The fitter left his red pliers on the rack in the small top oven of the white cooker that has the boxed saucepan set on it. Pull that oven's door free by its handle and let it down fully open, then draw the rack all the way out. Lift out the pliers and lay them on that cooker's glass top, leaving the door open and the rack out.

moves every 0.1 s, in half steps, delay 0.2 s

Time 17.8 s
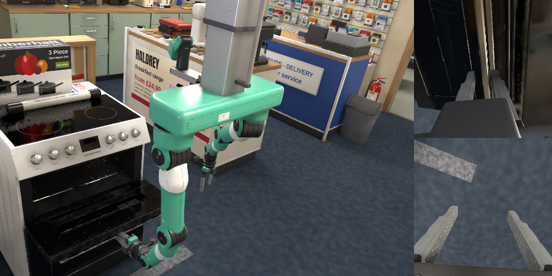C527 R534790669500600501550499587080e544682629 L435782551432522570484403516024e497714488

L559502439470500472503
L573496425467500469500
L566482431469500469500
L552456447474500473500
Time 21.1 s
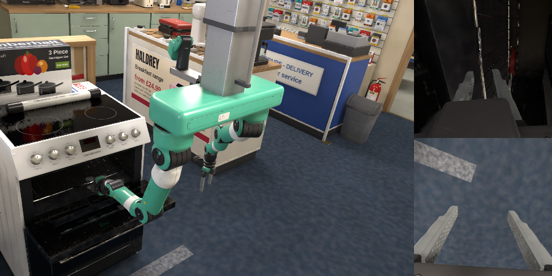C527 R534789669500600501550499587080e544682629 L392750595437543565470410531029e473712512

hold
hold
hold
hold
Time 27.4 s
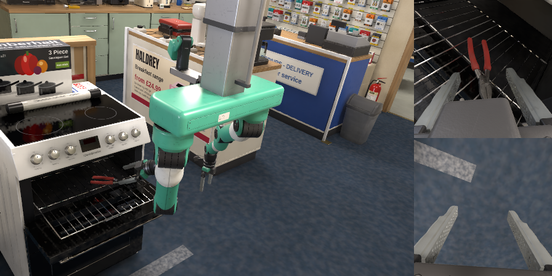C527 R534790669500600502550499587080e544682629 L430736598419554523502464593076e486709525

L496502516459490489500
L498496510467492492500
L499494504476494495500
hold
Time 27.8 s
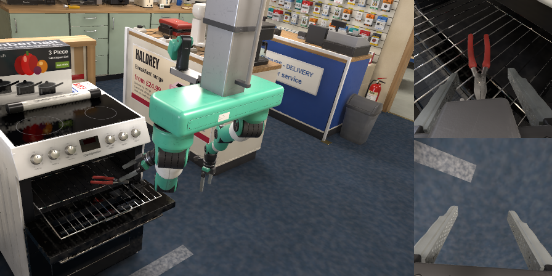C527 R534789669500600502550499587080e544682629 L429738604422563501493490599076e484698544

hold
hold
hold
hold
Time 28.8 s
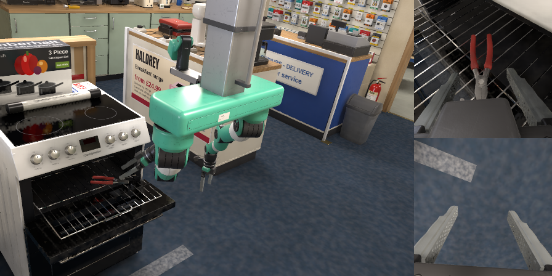C527 R534789669500600501550499587080e544682629 L427738604424564492490500600076e483692550

L441536491502506501500
L447536493
L455532496
L471524498
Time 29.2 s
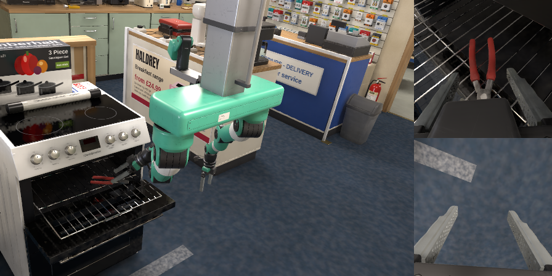C527 R534789669500600501550499587080e544682629 L418744602424565495493500600076e478693548

L485516501
hold
hold
hold
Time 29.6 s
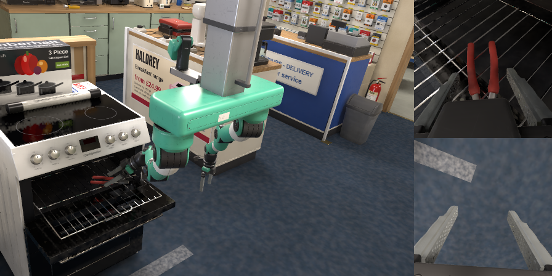C527 R534789669500600502550499587080e544682629 L412748602424564496494500600076e475692549

L500500500500500500460
L500500500500500500460
L500500500500500500460
L500500500500500500460
L500500500500500500460
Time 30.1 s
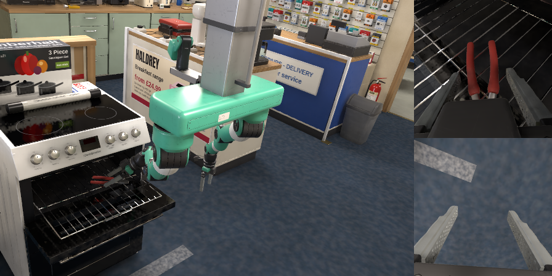C527 R534789669500600501550499587080e544682629 L412749602424564496494500600059e475692549

L500500500500500500490
L500500500500500500490
L500500500500500500490
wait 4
L503488499
L509478499
L529466490
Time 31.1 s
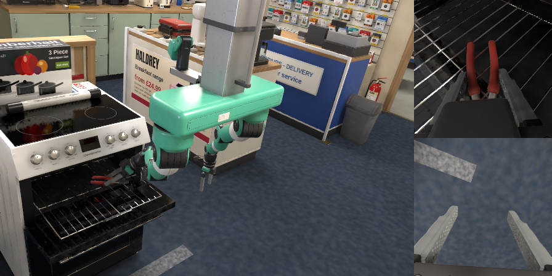C527 R534789669500600501550499587080e544682629 L412749602424564496494500600051e475692549

L551464478
L577468458
L593474445
L602470438
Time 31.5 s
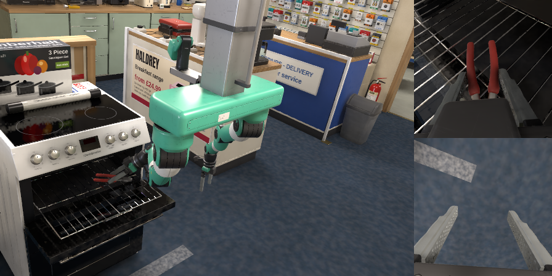C527 R534789669500600501550499587080e544682629 L417744600424565496494499600051e478696545

L600462437
L587460445
L567466457
L539478474
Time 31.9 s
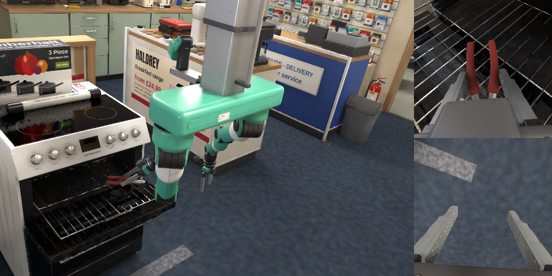C527 R534789669500600501550499587080e544682629 L435738589424565497495499600051e486705534

hold
hold
L500498500
hold
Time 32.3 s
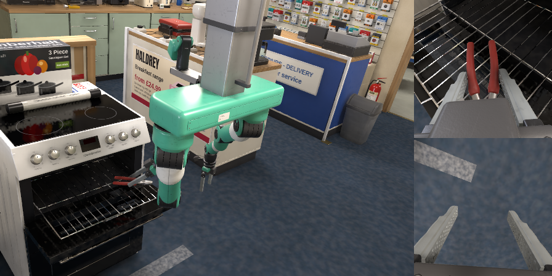C527 R534789669500600501550499587080e544682629 L441734585424565496494500600051e489707530

L500494500499500502500
L494470498500500513500
L489442494499500521500
L483406489499500525500
L480382486498500523500
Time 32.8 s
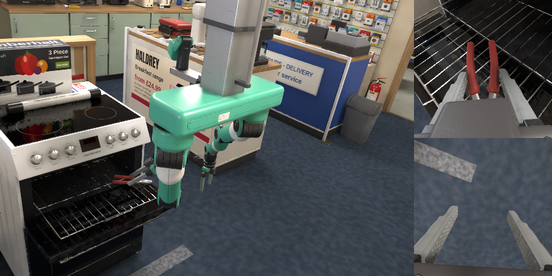C527 R534789669500600501550499587080e544682629 L441732585421562496494500600051e490707530

L477366483499500521500
L477362483499498519500
L475362482499498519500
L475360482497498518500
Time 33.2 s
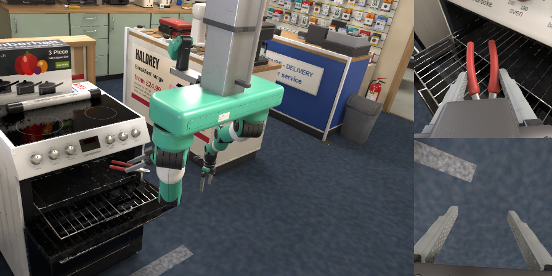C527 R534789669500600501550499587080e544682629 L438712582414551496495499600051e490706532

L477362483498498516500
L474362484499498515500
L466368489
R500500500 L451376499499500504500
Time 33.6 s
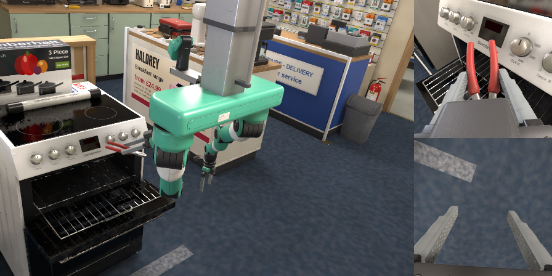C527 R534790669500600501550499587080e544682629 L433685579409542495494500600051e490701541

L428402516500500496500
L405430533502500490500
L388462548500500487500
L381486556501502485500
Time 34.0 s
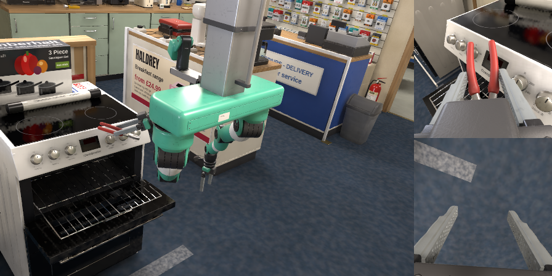C527 R534790669500600502550499587080e544682629 L422667581410544494494500600051e483689553

L382504561502502484500
L381510562503502482500
L380512564503502482500
L382512565504502484500
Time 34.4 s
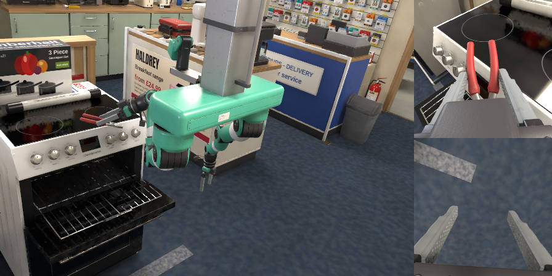C527 R534790669500600502550499587080e544682629 L404665589414551494493501600051e471681557

L385514562504502484500
L392516560504502484500
L413530551503502486500
L440548542502502488500
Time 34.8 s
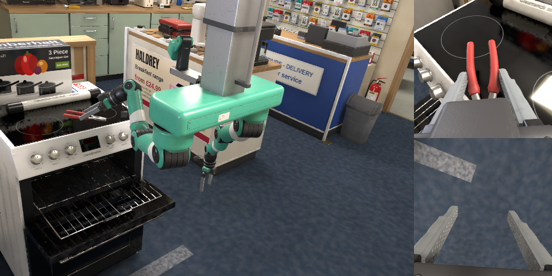C527 R534790669500600502550499587080e544682629 L383667600419559494493501600051e458666560

L469552527503502492500
L488544515
L497530508
L500520504
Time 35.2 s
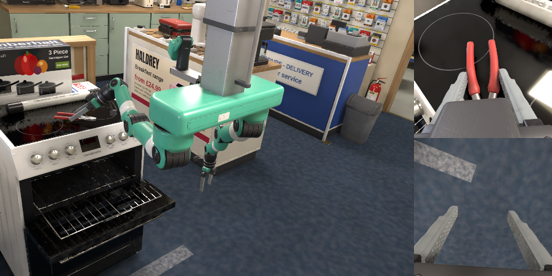C527 R534790669500600502550499587080e544682629 L373674606423564495494500600051e451651561

hold
hold
L502502501
hold
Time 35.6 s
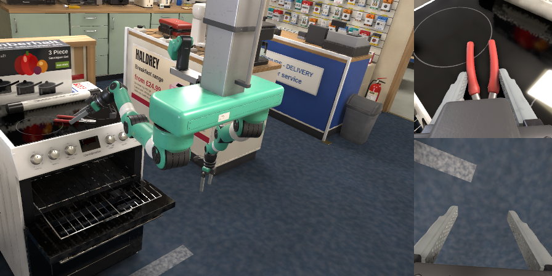C527 R534790669500600501550499587080e544682629 L373677607423564495494500600051e451652560

hold
L500502500501500498523
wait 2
L501502498
hold
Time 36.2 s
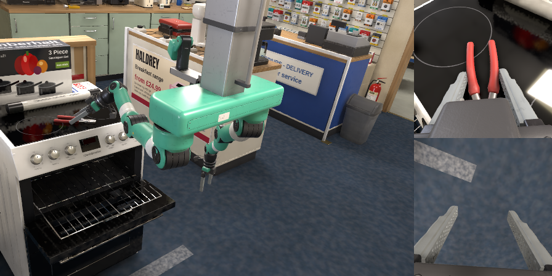C527 R534789669500600502550499587080e544682629 L373677607424565496494500600066e451652560

L509494499
L522484499
L537468503
L550454504
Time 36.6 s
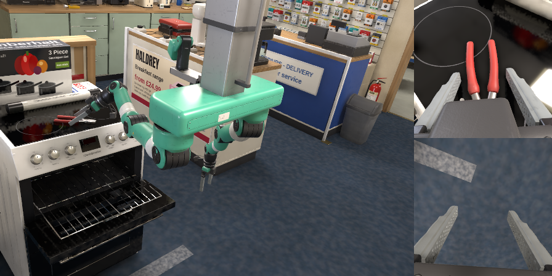C527 R534790669500600502550499587080e544682629 L373677607424565495494500600074e451652560

L558440504
L561428501
L565420503
L565418503
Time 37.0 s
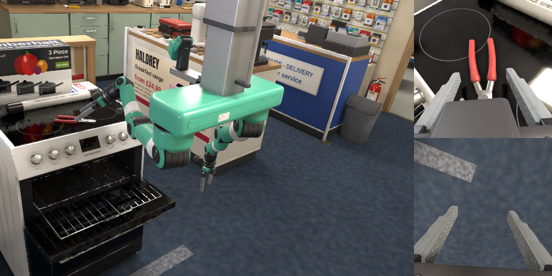C527 R534790669500600501550499587080e544682629 L381670607424565496494499600074e454654562

L559428503
L548440503
L530462500
L515480501
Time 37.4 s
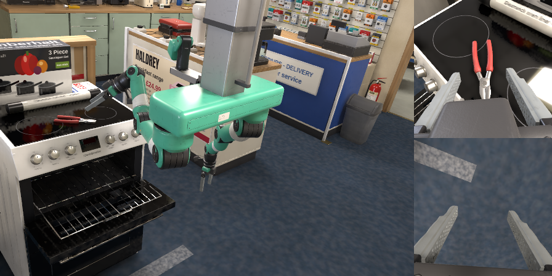C527 R534789669500600501550499587080e544682629 L392657608424565496494499600074e459649565

L504494500
hold
hold
hold
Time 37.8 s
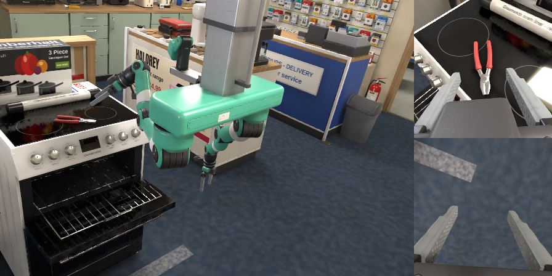C527 R534790669500600501550499587080e544682629 L395652608424565496494500600074e461646566

hold
hold
hold
hold
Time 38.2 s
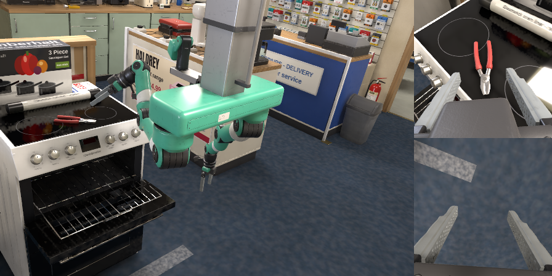C527 R534790669500600501550499587080e544682629 L396652608424565496494500600074e461646566

hold
hold
hold
hold
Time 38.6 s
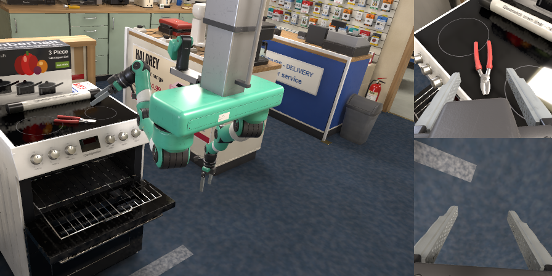C527 R534790669500600501550499587080e544682629 L395652608424565496494500600074e461646566

done
